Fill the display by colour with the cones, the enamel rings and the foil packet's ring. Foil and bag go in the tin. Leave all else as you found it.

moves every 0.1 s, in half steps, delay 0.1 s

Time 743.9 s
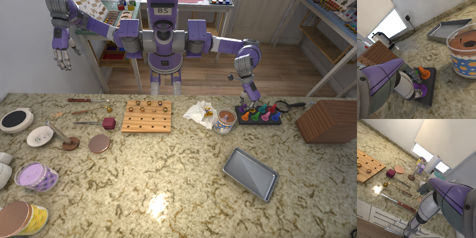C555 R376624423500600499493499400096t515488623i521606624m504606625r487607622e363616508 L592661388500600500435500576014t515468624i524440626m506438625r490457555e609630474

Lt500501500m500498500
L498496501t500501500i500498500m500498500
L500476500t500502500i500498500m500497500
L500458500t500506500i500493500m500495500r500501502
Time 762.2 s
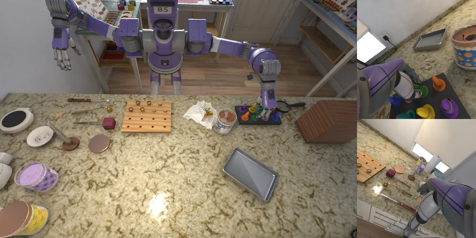C555 R376624423500600499493499400096t515488623i521606624m504606625r487607622e363615509 L606660375500600500481500598014t514468624i524439625m507438625r490457556e608632471

hold
hold
hold
L499504498t501495499i499503499m500502499
L499506498t500501500i500501500m500501500
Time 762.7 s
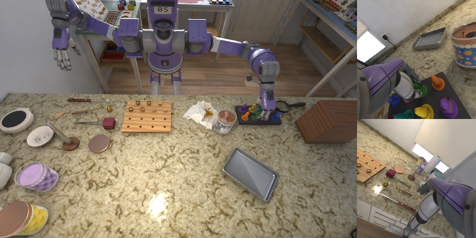C555 R376624423500600499493499400096t515488623i521606624m504606625r487607622e363615509 L606661375500600500481500598014t514468624i524439625m507438625r490457556e608632471

L500504500i500499500m500499500
L501496502t500501500i500498500m500498500
L500478500t500501500i500497500m500497500
L498458501t500502500i500497500m500497500
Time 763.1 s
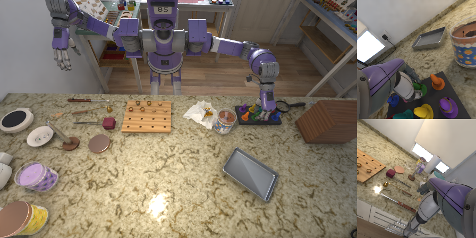C555 R376624423500600499493499400096t515488623i521606624m504606625r487607622e363615509 L606661375500600500481500598018t514470624i524438626m507437626r490457556e608632471

L488442504t500508500i500491500m500492500r500502504
L472438511500502500500t501510500i500489500m500490500r500501505
L438440520i500491500r500501505e501486493
L407450529502502499500r500501506
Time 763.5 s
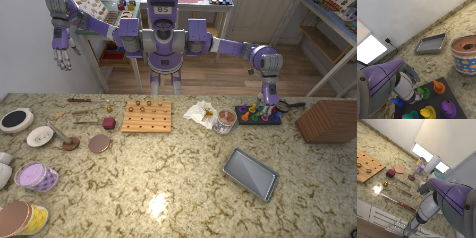C555 R376624423500600499493499400096t515488623i521606624m504606625r487607622e363615509 L603650376500600499482501598032t514477624i524430626m507430625r490458559e608631469

L385462534502502499500r500501505
L371468535501504502500r500501504
L363474532501504502500
L361478529501504502500e481500435
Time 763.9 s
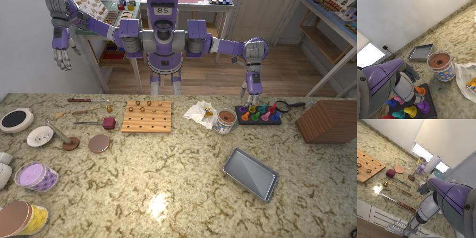C555 R376624423500600499493499400096t515488623i521606624m504606625r487607622e363616508 L580642383501600499484501599040t515481624i524425626m507425626r490459565e607630466

L359486525r500500501e471496420
L362494522503504501500e461494410
L359496516e454472409
L358498510501504502500e448448415
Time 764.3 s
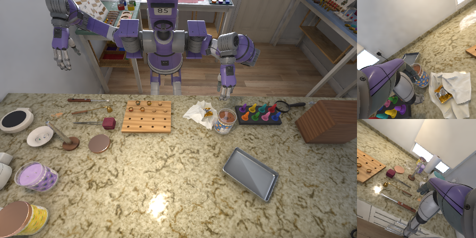C555 R376624423500600499493499400096t515488623i521606624m504606625r487607622e363616508 L551638388500600499486501599041t515481624i524425626m507425626r490460566e601629450

Re499504498 L365500506500506500500e443430426
L369504504e432424432
L368504503501504502500e420424434
L368508500501504502500e408442434
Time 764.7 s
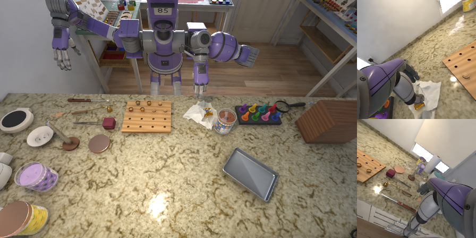C555 R376624423500600499493499400096t515488623i521606624m504606625r487607622e363616508 L522638390501600500489500599041t515481624i524425626m507425626r490460566e588615433

L366512499501504502500e396448437
L362518496499504503500e387454445
L362524492498504501500
L366532487498504501500
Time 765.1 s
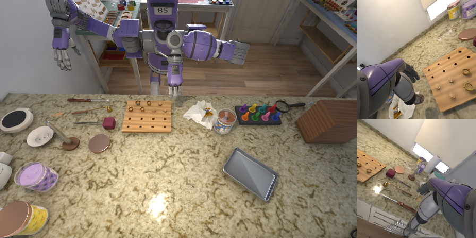C555 R376624423500600499493499400096t515488623i521606624m504606625r487607622e363616508 L493641390500600500491500600041t515481624i524425626m507425626r490460566e566603419

L372538482
L383544481501504502500e392518472
L405552483e415520482
L437554488
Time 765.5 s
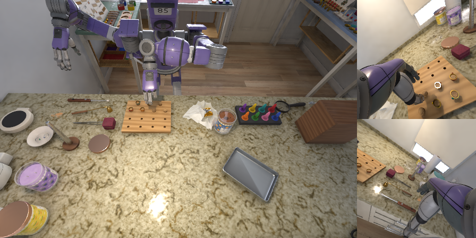C555 R376624423500600499493499400096t515488623i521606624m504606625r487607622e363616508 L466649387501600500493500600041t515481624i524425626m507425626r490460566e540604411

L468548492
L490534494
L500518496
L502506499498502501500
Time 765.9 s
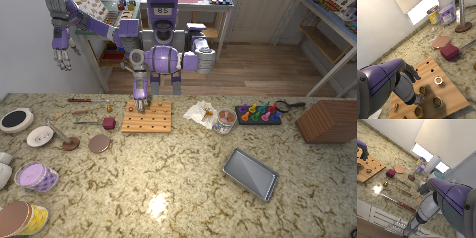C555 R376624423500600499493499400096t515488623i521606624m504606625r487607622e363616508 L457658385501600500494500600041t515481624i524425626m507425626r490460566e532609409

hold
hold
L499516498t500497500i500503500m499503500
L499530498t500492500i500509500m499509500
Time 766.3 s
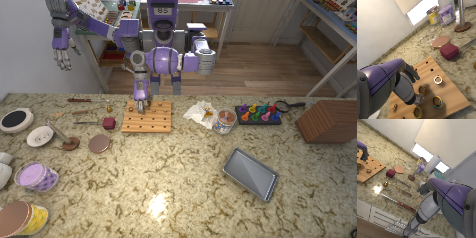C555 R376624423500600499493499400096t515488623i521606624m504606625r487607622e363616508 L457659385500600500495500600041t515481624i524425626m507425626r490460566e532610409

L502532499t500488500i500513500m500513500
L503524501t500489500i500513500m500513500
L503514501t500489500i500506500m500506500
L503506501t500499500i500505500m500503500
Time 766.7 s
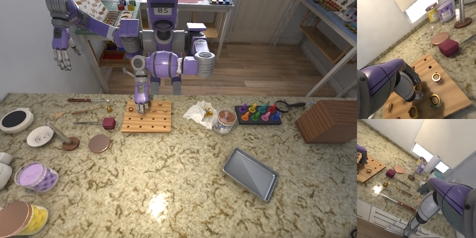C555 R376624423500600499493499400096t515488623i521606624m504606625r487607622e363616508 L458665384500600500495500600018t515471624i524437626m506437626r490460566e532613408

Lt500498499i499502499m500502499r500500499
Lt501494497i499505498m500504497r500500497
Lt501489496i499505497m500505497
Lt501493498i499503499m500503499r500500497
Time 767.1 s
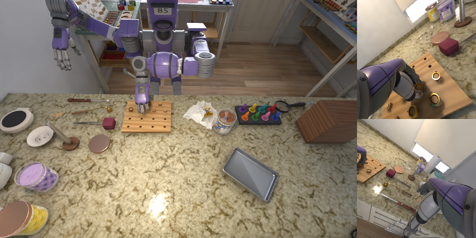C555 R376624423500600499493499400096t515488623i521606624m504606625r487607622e363616508 L458666384500600500495500600015t515470624i524440625m506439625r490460564e533613408

Lr500500497
hold
Lt500495499i499504499r500500497
hold
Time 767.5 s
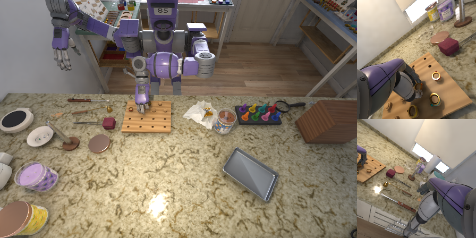C555 R376624423500600499493499400096t515488623i521606624m504606625r487607622e363616508 L458666385500600500495500600015t515469624i524439626m506439625r490460561e533613408

L500498500r500499497
L500482500
L504460500
L522436504500498500500r500499498e524462510
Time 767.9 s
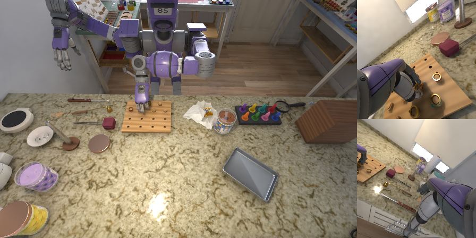C555 R376624423500600499493499400096t515488623i521606624m504606625r487607622e363616508 L458663384500600500495500600015t515470624i523440625m506439625r490459558e533613408

L548422509e542452516
L579424512500498500500e577460520
L607434513t501492498r500499499e603474527
L619450511502496499500t501491497m500504498e611484534
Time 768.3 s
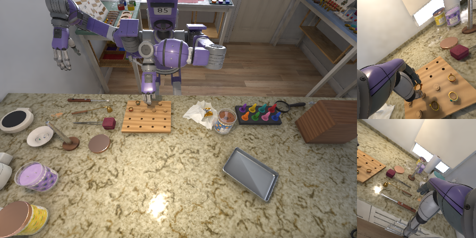C555 R376624423500600499493499400096t515488623i521606624m504606625r487607622e363616508 L470648386500600499494501600015t515470624i523440625m506439625r490458556e542605411

L624462511t501490497i499505498e616494543
L628472511502496499500e619504552
L634482510502496499500t501491498e619518561
L634490505500496500500e611522572
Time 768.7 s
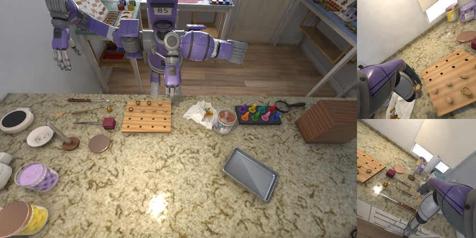C555 R376624423500600499493499400096t515488623i521606624m504606625r487607622e363616508 L497640389500600499491501600015t515469624i523440625m506439625r490457556e567603420

L635496503500496500500
L638498499502494499500
L636500496
L633498490501496497500
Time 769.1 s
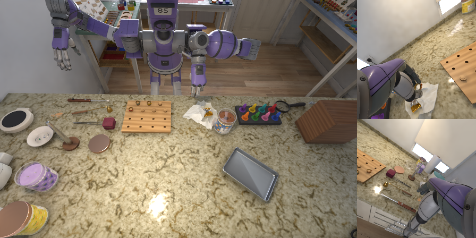C555 R376624423500600499493499400096t515488623i521606624m504606625r487607622e363616508 L526639389499600500488500599015t515469624i523440625m506439625r490457556e590610437

L633498486499496498500e557532590
L631502482500496500500e545528585
L632506480500496500500e534524577
L630512476500496500500
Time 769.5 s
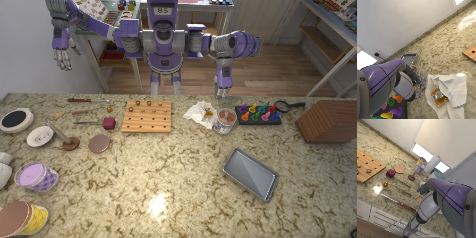C555 R376624423500600499493499400096t515488623i521606624m504606625r487607622e363616508 L554639386499600500485500599015t515469624i523440625m506439625r490457556e603617456

L627512471499496498500
L618518466499496498500
L608526465
L585532468499498498500
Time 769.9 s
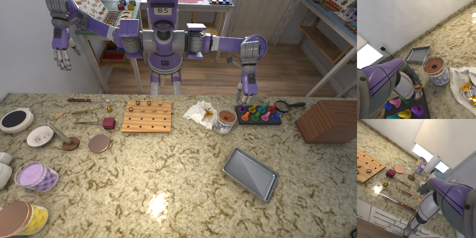C555 R376624423500600499493499400096t515488623i521606624m504606625r487607622e363616508 L580642379499600500483500599015t515469624i523440625m506440625r490457556e607622466

L563534473
L538532482499498498500
L519526492
L505514497t501492498i500504499
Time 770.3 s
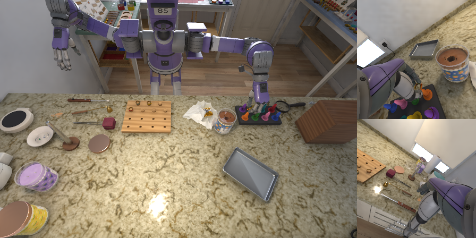C555 R376624423500600499493499400096t515488623i521606624m504606625r487607622e363616508 L592649375500600500482500598015t515469624i523440625m506440625r490457556e607624468

Lt500494498i500503499m500502499
hold
hold
L497514499t501494499
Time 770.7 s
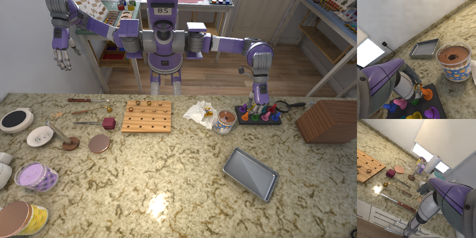C555 R376624423500600499493499400096t515488623i521606624m504606625r487607622e363616508 L593650374500600500482500598015t514469624i524440625m507439625r490457556e607625468

L497528499
L500534500
L501530502
L501526502
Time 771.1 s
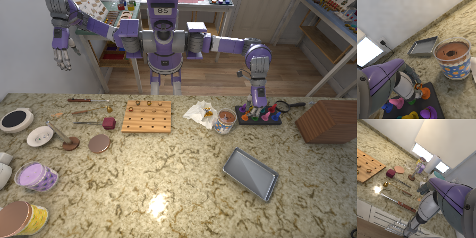C555 R376624423500600499493499400096t515488623i521606624m504606625r487607622e363616508 L592656374500600500482500598015t514469624i524440625m507439625r490457556e608626469

L500522500
L500518500
L500512500
L500506500
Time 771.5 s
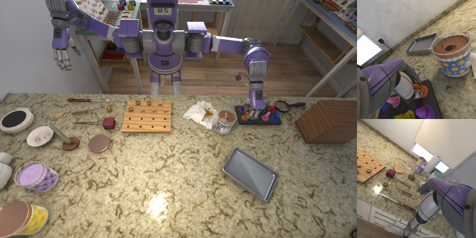C555 R376624423500600499493499400096t515488623i521606624m504606625r487607622e363616508 L593660374500600500482500598015t515469624i524440625m507439625r490457556e608627470

hold
hold
hold
L500504500t501497499i500501499m500502499
L500506500t500501500i500501500m500501500
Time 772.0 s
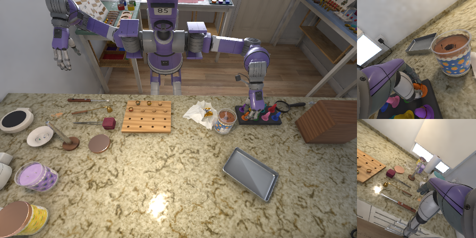C555 R376624423500600499493499400096t515488623i521606624m504606625r487607622e363616508 L593661374500600500482500598015t515469624i524440625m507439625r490457556e608627470

Li500499500m500499500
L498496501t500501500i500498500m500498500
L498478501t500502500i500497500m500497500
L498456501t500503500i500497500m500496500
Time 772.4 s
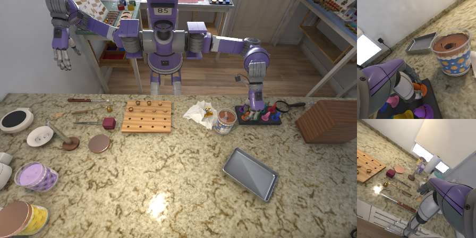C555 R376624423500600499493499400096t515488623i521606624m504606625r487607622e363616508 L592661375500600500482500598018t515471624i524438625m507438625r490457556e608627470

L491438505500502500500t500508500i500491500m500490500r500502504
L477428512500504500500t500508500i500490500m500490500r500501505
L447434528500510500500r500501506e496480497
L417444540500514500500i499496500r500501506
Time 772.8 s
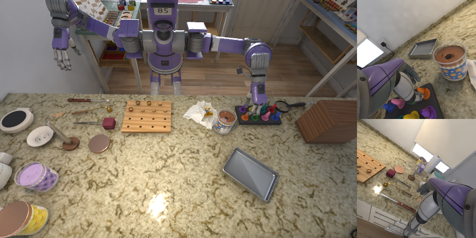C555 R376624423500600499493499400096t515488623i521606624m504606625r487607622e363616508 L590650376500600499483501599033t514478624i524430625m507429625r490458559e607625469

L395460545503516501500r500501505
L379472544503520501500
L373478543500522500500i500499500
L370484542501524502500e488480465
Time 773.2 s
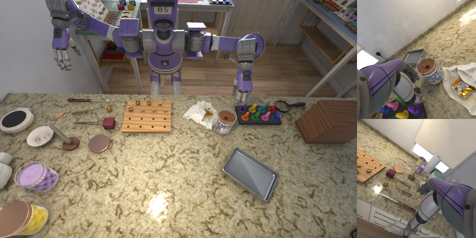C555 R376624423500600499493499400096t515488623i521606624m504606625r487607622e363616508 L569640385500600499495501600039t514480624i523426625m507426625r490459565e607622467

L366490538501524502500e481472451
L365494531503524501500e472468435
L361500529503526501500e465468426
L364502525501526502500r500501501
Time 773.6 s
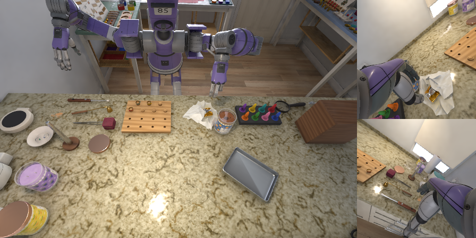C555 R376624423500600499493499400096t515488623i521606624m504606625r487607622e363616508 L541637393501600500512500599040t514481624i524425625m507426625r490459565e603616457

L366504521501526502500
L367504519501526502500
L371510512501524502500e426472417
L372518507498524501500e419478421
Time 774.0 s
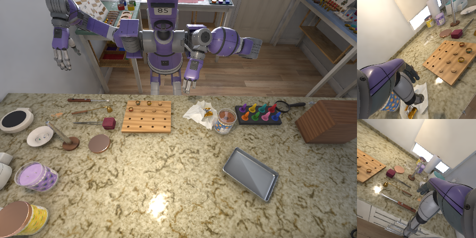C555 R376624423500600499493499400096t515488623i521606624m504606625r487607622e363616508 L512638398500600500531500595040t514481624i524425625m507426625r490460566e591610438

L374526502498524501500e408484425
L371532496501522502500e402494427
L376542489501520502500e402506435
L390550484499518503500e410520446
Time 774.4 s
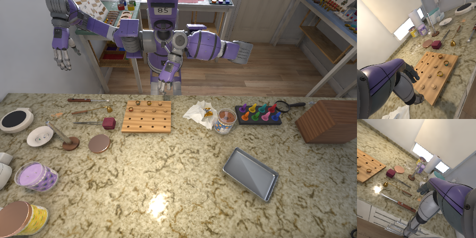C555 R376624423500600499493499400096t515488623i521606624m504606625r487607622e363616508 L485643399501600500546500589040t514481624i524425625m507426625r490460566e572606422

L417558485499514503500e434530461
L445560491498510501500e456530473
L474550494
L492536498498502501500
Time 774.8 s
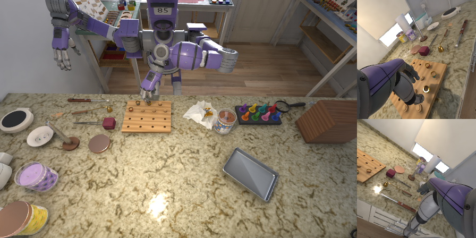C555 R376624423500600499493499400096t515488623i521606624m504606625r487607622e363616508 L466655396501600500556499583040t514481624i524425625m507426625r490460566e556611413

L501520497
hold
hold
L500500500
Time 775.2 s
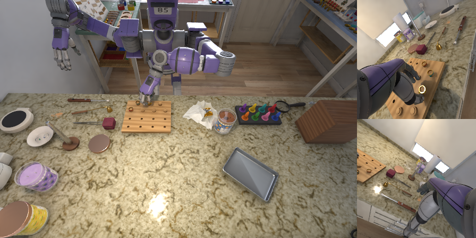C555 R376624423500600499493499400096t515488623i521606624m504606625r487607622e363616508 L465659396500600499556500583040t514481624i524425625m507426625r490460566e556614412

L500502500t501498500i500502500m500503500
L500516500t501492500i500507500m500508500
L498530501t501488500i500511500m500512500
L500530500t500489500i500511500m500512500
L500522500t500490500i500511500m500505500
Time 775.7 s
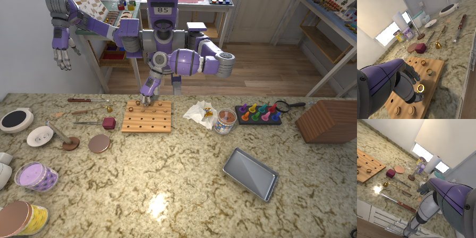C555 R376624423500600499493499400096t515488623i521606624m504606625r487607622e363616508 L465663396500600500556500583027t515474624i524431625m507433625r490460566e555616411

L502514499t500497500i500504500m500505500
Lt500500499i499500500m500501500
L500504500t501496498i499501499m499504499r500499498
Lt502491497i499504498m499504498r500500497
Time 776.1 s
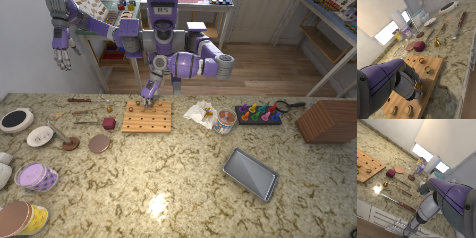C555 R376624423500600499493499400096t515488623i521606624m504606625r487607622e363616508 L465666396500600500556500583016t515470625i524437626m507440626r490460566e556618411

Lt502489497i499505498
Li499506498m500504498r500500497
Lr500500497
L500500500r500500497
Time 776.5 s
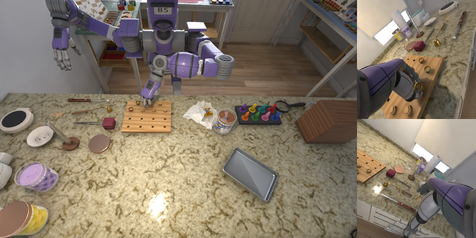C555 R376624423500600499493499400096t515488623i521606624m504606625r487607622e363616508 L465666396500600500556500583014t515469624i523437625m506441625r490460563e556618411

Lm500503499r500500497
Lr500500497
L500496500
L500478500t501490498r500499498
